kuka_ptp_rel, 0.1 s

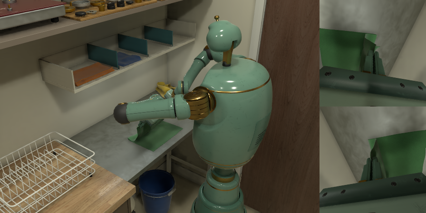R joints 96 30 -121 119 64 -81 41, 462 -122 984, 55 0 -84, -84 0 -55, 3. L joints 82 34 -105 118 65 -92 33, 465 115 984, 55 0 -84, 84 0 55, 3. Torso joints 418. Base. Camera -546 1239 1919, 54 -69 -48, -79 -61 -1

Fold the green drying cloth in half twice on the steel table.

R: PTP_REL {A1 1.08, A2 0.28, A3 0.44, A4 0.02, A5 1.67, A6 0.21, A7 -1.22}
R: GRIP(4.1)
L: PTP_REL {A1 0.88, A2 -0.01, A3 0.50, A4 -0.08, A5 1.76, A6 -0.25, A7 -0.62}
L: GRIP(5.0)
